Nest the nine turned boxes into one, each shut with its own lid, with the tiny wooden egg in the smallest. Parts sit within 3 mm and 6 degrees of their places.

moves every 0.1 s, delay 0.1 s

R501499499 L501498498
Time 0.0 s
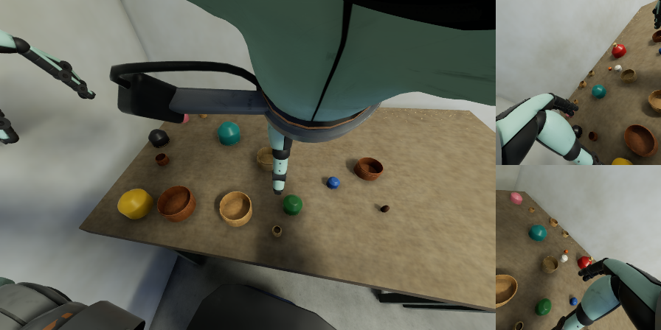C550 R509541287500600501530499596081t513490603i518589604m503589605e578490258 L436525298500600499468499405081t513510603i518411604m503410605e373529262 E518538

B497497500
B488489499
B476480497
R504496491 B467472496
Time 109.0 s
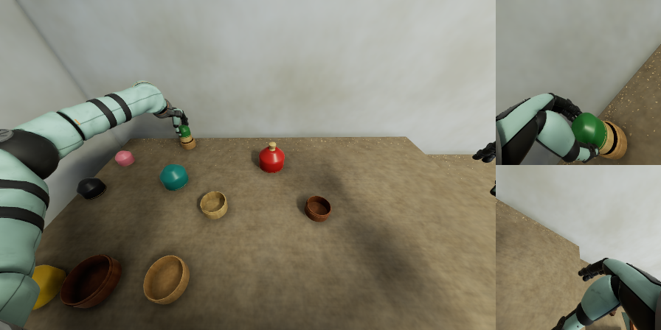C544 R606559300500600501555499583081t513490603i518589604m503589605e628522213 L431588395498600502490501401042t514489605i520434605m505435605e403541301 E512532

L500514498
L500513498
L501509499t500490499i499506499m500505499
L500504499t500499500i500501500m500501500
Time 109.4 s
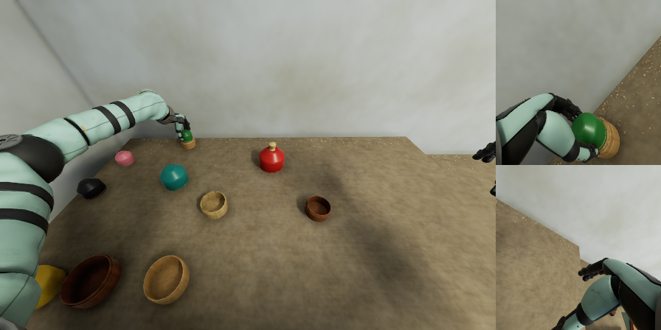C544 R606559300500600501555499583081t513490603i518589604m503589605e629522213 L431594395499600502490502401042t514489605i520434605m505435605e403544301 E512532

Lt500501500i500499500m500499500
Lt500501500i500498500m500498500
Lt500502500i500498500m500498500
Lt500502500i500497500m500497500
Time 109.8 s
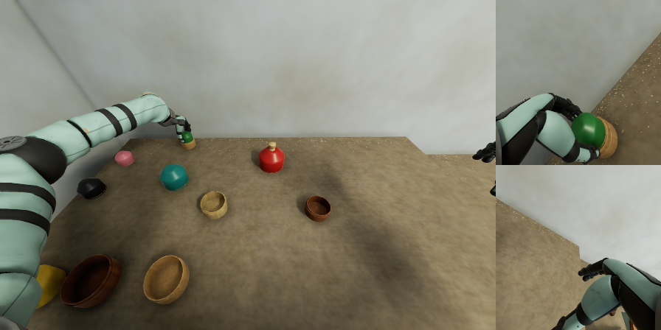C544 R606559300500600501555499583081t513490603i518589604m503589605e628522214 L431596395499600502490502401045t514491605i520432605m505434606e403545301 E512532

Lt500507500i500493500m500491500
Lt500510500i500490500m500488500
Lt499508500
hold
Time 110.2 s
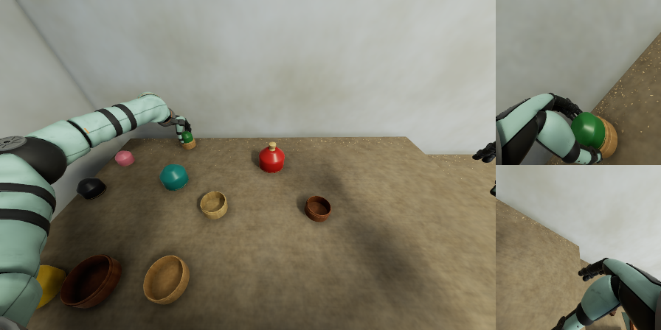C544 R606559300500600501555499583081t513490603i518589604m503589605e628522213 L431596395499600502490501401059t513497605i520425606m505425606e403545301 E512532

hold
hold
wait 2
L499490497
L496482496
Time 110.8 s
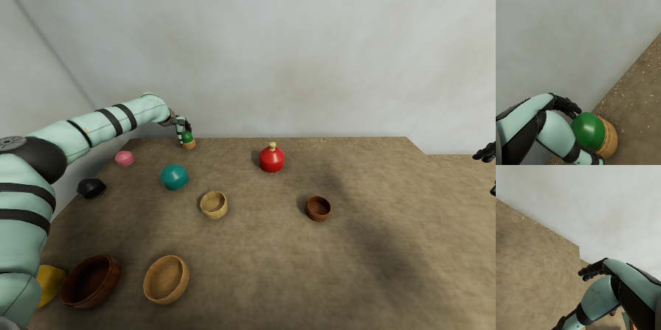C544 R606559300500600501555499583081t513490603i518589604m503589605e628522213 L431596395499600502490502401068t513501605i520421606m505421606e403545301 E512532

L486478493500497500500
L475476489500495500500t500503500i500496500m500496500
L465478485499493500500t500506499i500495500m500493499
L458483483499491499500i500495500m500494500
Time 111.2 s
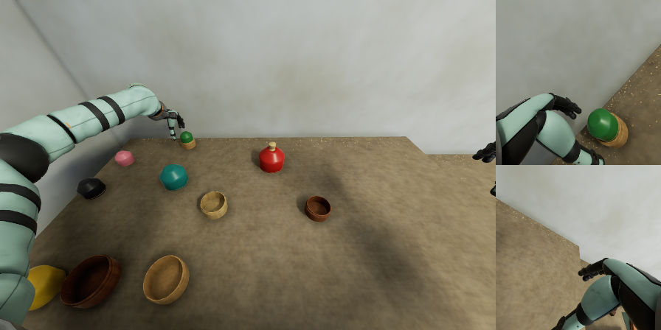C544 R606559300500600501555499583081t513490603i518589604m503589605e628522213 L425587392499600502494502400070t513502605i520420606m505420606e398540297 E512532

L454489482499491499500i500497500
L452494481499491500500t500502500
L452497481499490500500e483493481
L452498482499490500500e487493482
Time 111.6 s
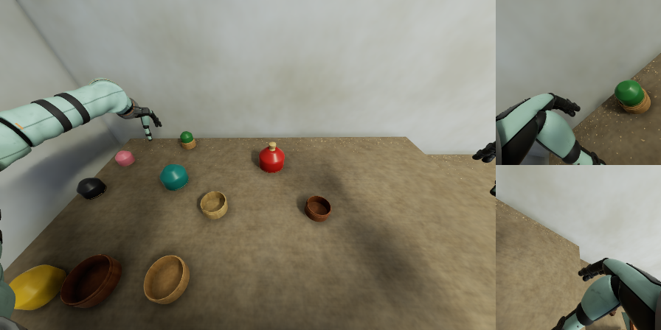C544 R606559300500600501555499583081t513490603i518589604m503589605e629522214 L405583385500600501507501400081t512507604i520414605m505414605e389537288 E512532

L453501481499491500500
L455507481499491500500
L460513483499492500500
L466516486500493500500
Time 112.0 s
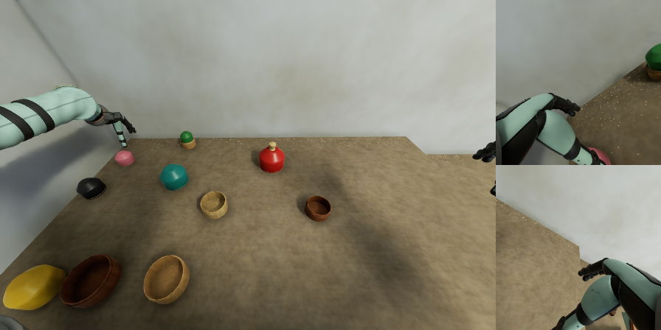C544 R606559300500600501555499583081t513490603i518589604m503589605e629522214 L384584377500600499522499402081t512508604i520414605m505414605e382535280 E512532

L479516491500496500500
L491514495500498500500
L498508497
L500501498
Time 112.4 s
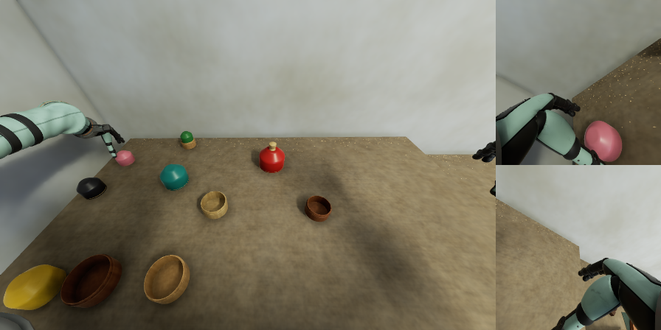C544 R606559300500600501555499583081t513490603i518589604m503589605e629522214 L374592373501600499529499404081t512508604i520414605m505414605e380536277 E512532

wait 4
L501498499
hold
L501498499
hold
hold
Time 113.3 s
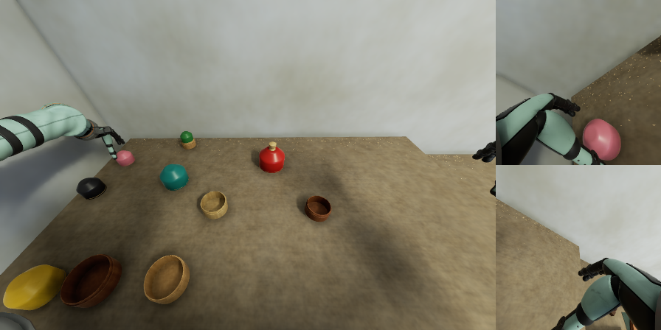C544 R606559300500600501555499583081t513490603i518589604m503589605e629522214 L374593373500600499529499404081t512508604i520414605m505414605e380536276 E512532

L501508498t500496501i500501500m500502500
L502517497t500494501i500503500m500504500
L501518497t500495500i500503500m500504500
L500516498t500497500i500504500m500504500
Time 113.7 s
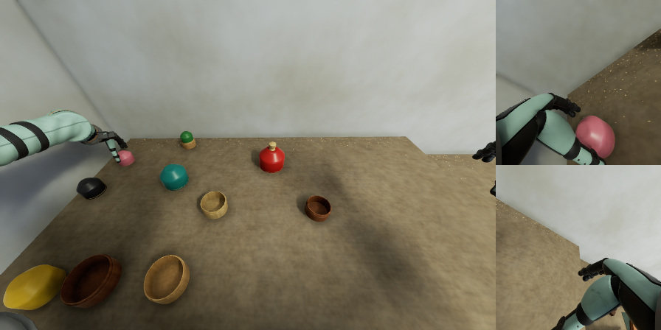C544 R606559300500600501555499583081t513490603i518589604m503589605e629522214 L374598372500600499529499404074t513503605i520417606m505416605e380537277 E512532

L500508499t500501500i499500500m500501500
L500501498t500493501i500504501m500504500
Lt500500499i500499500m500501500
Lt500494500i500503500m500503500
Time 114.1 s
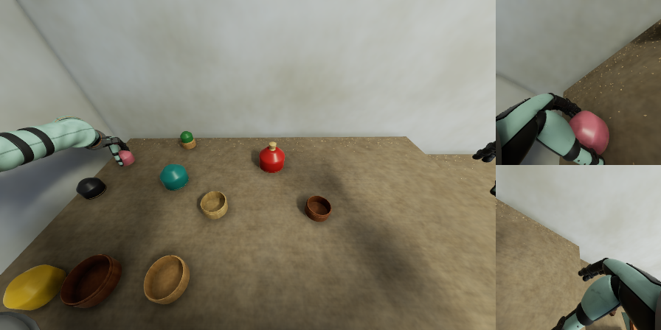C544 R606559300500600501555499583081t513490603i518589604m503589605e629522214 L374602372500600499529499404067t513500605i520420606m505420605e380539277 E512532

Lt500503499i500499499
Lt500497500i500502500m500505500
Lt500497500i500503500m500505500
Li500504500m500505500
Lt500497500m500505500
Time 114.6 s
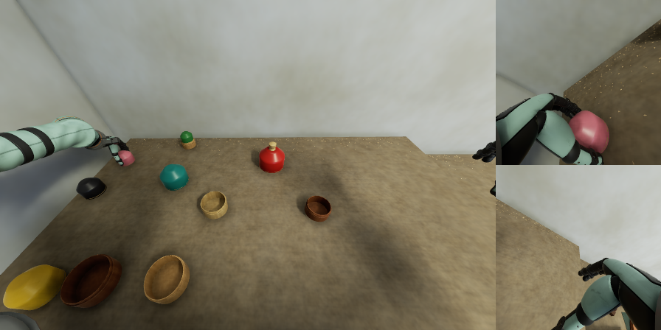C544 R606559300500600501555499583081t513490603i518589604m503589605e629522214 L374602372500600499529499404062t513497605i520421606m505424605e380539277 E512532

Lt500497500i500503500m500505500
Lt500497500i500503500m500505500
Lt500502500i500503500m500500499
Li500503500m500499500
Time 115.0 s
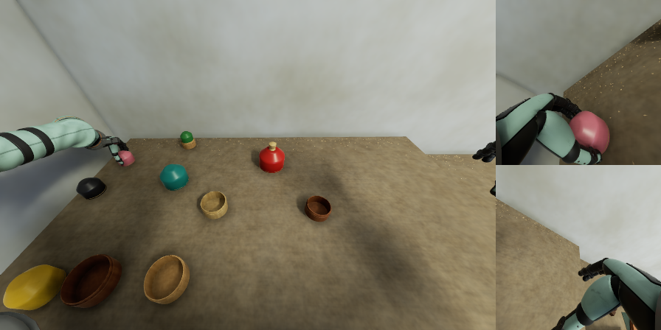C544 R606559300500600501555499583081t513490603i518589604m503589605e629522214 L374602372500600499529499404055t513495605i520426606m505429606e380539277 E512532

Li500503500
Li500503500
Lt500501500i500504500
hold
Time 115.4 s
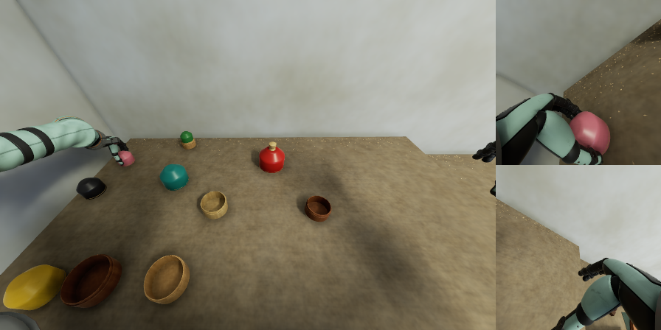C544 R606559300500600501555499583081t513490603i518589604m503589605e629522214 L374602372500600499529499404056t513497605i520429606m505428606e380539277 E512532

Lt500499500i500499500m500501500
Lt500490500i500502500m500505499
Lt501482499i500506499m500508498
Lt501481499i499509499m500509498
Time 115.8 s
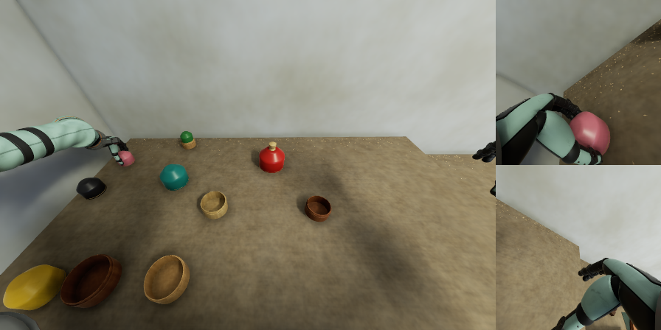C544 R606559300500600501555499583081t513490603i518589604m503589605e629522214 L374602372500600499529499404053t513495605i520430606m505430605e380539277 E512532

Lt501481498i499512498m500510498
L501492500i499512499
L501485500t501481498
L500482499
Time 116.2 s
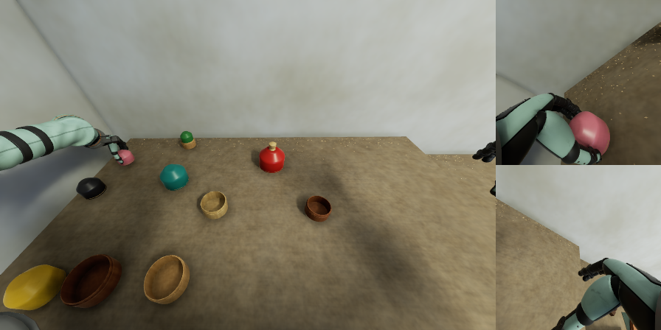C544 R606559300500600501555499583081t513490603i518589604m503589605e629522214 L374600372501600499529499404051t513495605i520431605m505431605e380539277 E512532

L500483498
L501488498
L501495499
hold
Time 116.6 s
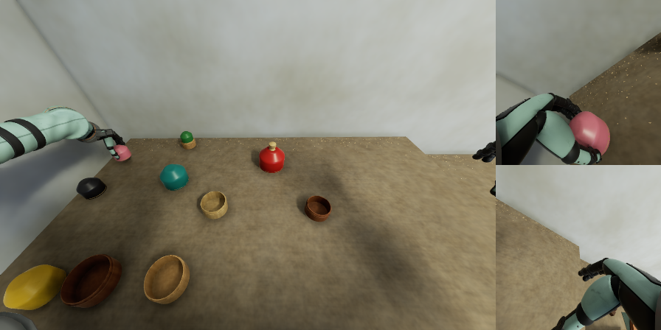C544 R606559300500600501555499583081t513490603i518589604m503589605e629522214 L374594372500600499529499404051t513494605i520431605m505431605e380537276 E512532

hold
L508498501
L516496504
L526494509500501500500
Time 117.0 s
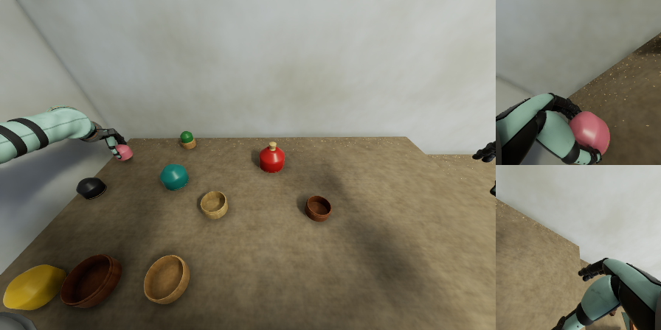C544 R606559300500600501555499583081t513490603i518589604m503589605e629522214 L377594373500600499529499404051t513494605i520431605m505431605e380537277 E512532

L534491512
L540488515501501500500
L544485516e516497521
L544482516501501500500
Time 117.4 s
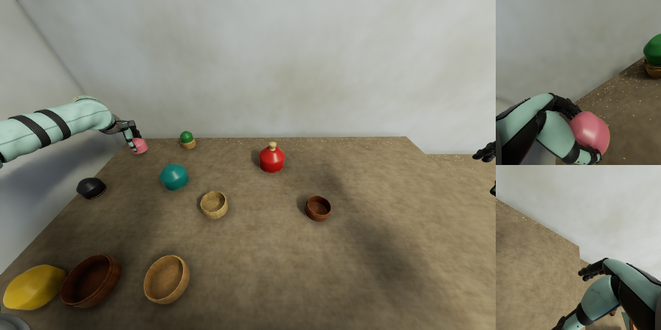C544 R606559300500600501555499583081t513490603i518589604m503589605e629522214 L392591379500600499527499404051t513494605i520431605m505431605e384538282 E512532

L542480515
L542480515500502500500
L543481515
L543484515501501500500
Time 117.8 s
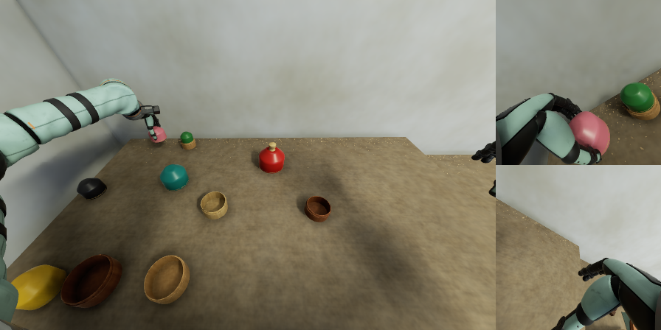C544 R606559301500600501556499583081t513490603i518589604m503589605e629522214 L411583387501600500525499403051t513494605i520431605m505431605e392536291 E512532

L542488515501501500500
L535494513
L527501509501501500500
L517508505
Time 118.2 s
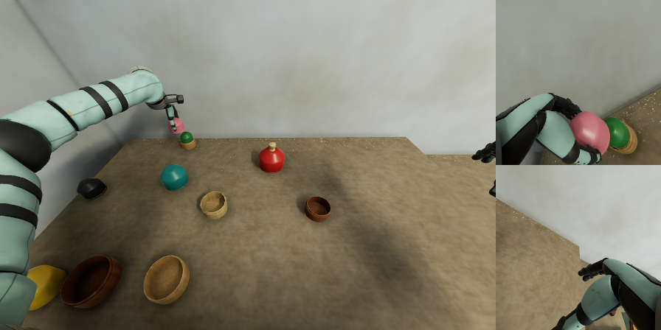C544 R606559300500600501556499583081t513490603i518589604m503589605e628522214 L428580393500600500524500403051t513494605i520431605m505431605e403536300 E512532

L508511502
L502507500
hold
hold
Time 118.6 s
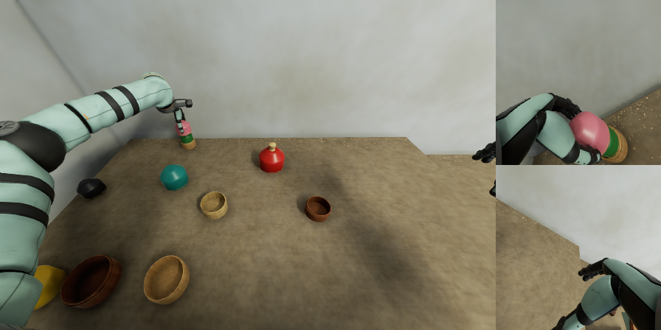C544 R606559300500600501555499583081t513490603i518589604m503589605e628522213 L432584395500600501524501403051t513494605i520431605m505431605e406538302 E512532

L500498498
L500499498
L500503499
L500508500499500500500
L499513499
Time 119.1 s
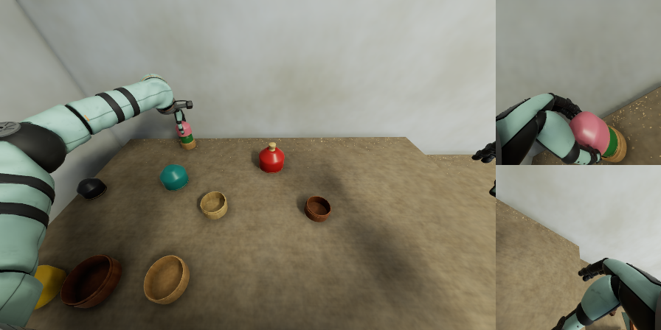C544 R606559300500600501555499583081t513490603i518589604m503589605e628522214 L432585395501600500524500403051t513494605i520431605m505431605e406539302 E512532

L499516499
L500515499
L500511499e504504503
L500506499e504501502
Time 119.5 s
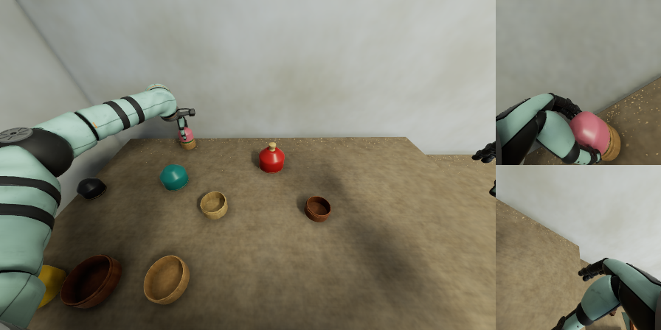C544 R606559300500600501555499583081t513490603i518589604m503589605e628522213 L432592395500600500524500403051t513494605i520431605m505431605e407542303 E512532

hold
hold
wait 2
L499498498
hold
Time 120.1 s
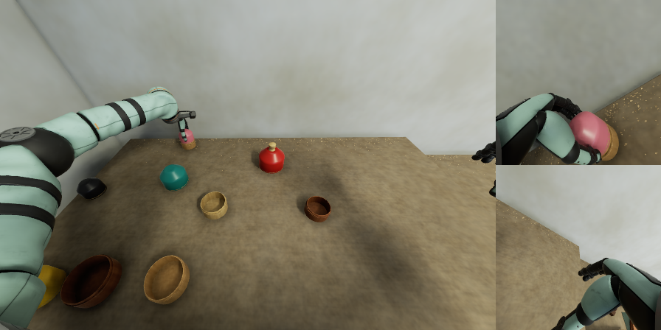C544 R606559300500600501555499583081t513490603i518589604m503589605e628522213 L432594395500600500524500403051t513494605i520431605m505431605e407542303 E512532

Lt502481498i498511499m500509499
hold
hold
L500500499t502471495i498516497m500513497
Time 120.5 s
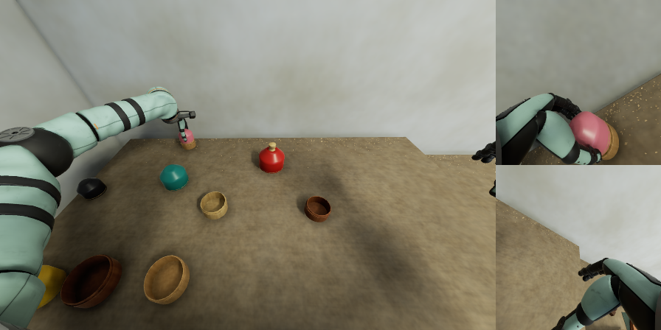C544 R606559300500600501555499583081t513490603i518589604m503589605e628522214 L432593395500600500524500403051t513495605i520431605m505431605e407542303 E512532

L500501499t502467494i498518497m500515496
L499501498t502466493i498519497m500516496
L499501498m500516496
L500502498
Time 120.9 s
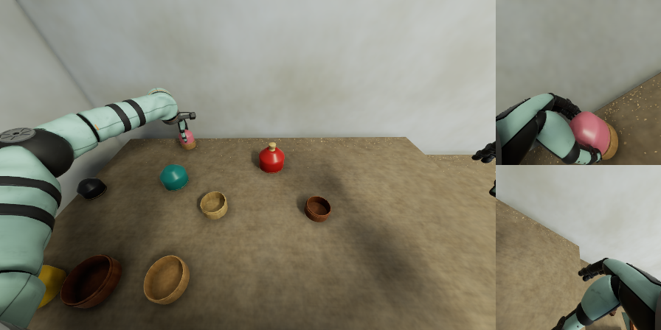C544 R606559300500600501555499583081t513490603i518589604m503589605e628522213 L432594395500600500524500403050t513494605i519431605m505432605e407542303 E512532

L500503498
L500504499
L500506499
L500508499
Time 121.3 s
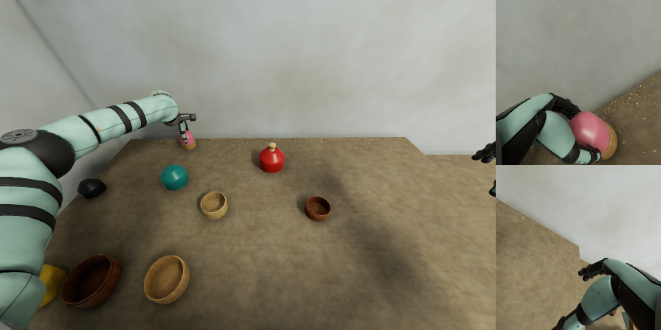C544 R606559301500600502555499583081t513490603i518589604m503589605e628522214 L432596395501600500524500403050t513494605i519431605m505432605e407543304 E512532

L500510499
hold
hold
L499507499
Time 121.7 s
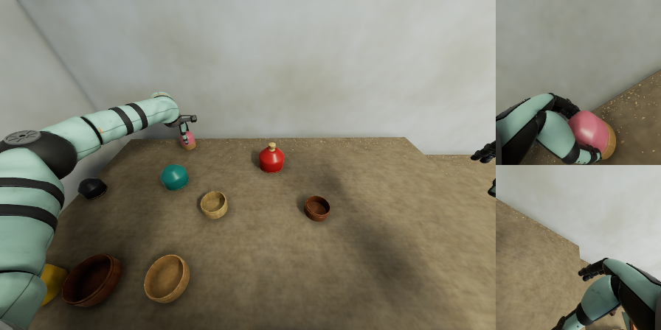C544 R606559301500600501555499583081t513490603i518589604m503589605e628522215 L432597396501600501524500403050t513494605i519431605m505432605e407544304 E512532

hold
L499506499t501468494i499518497m500515497
L499502499t501471495i499517497m500514497
L500497499t500474496i499515498m501513498
L500492499t500475496i499514498m501512498
L500486499t500476497m501511498
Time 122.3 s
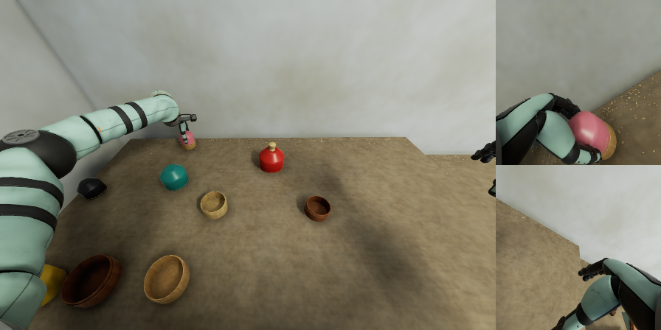C544 R606559301500600501555499583081t513490603i518589604m503589605e628522214 L432596395500600500524500403050t513494605i520431605m505432605e407543303 E512532

L500481498t501477497i499513499
L500483497
L500489498t501478498i498512499m500510498
hold
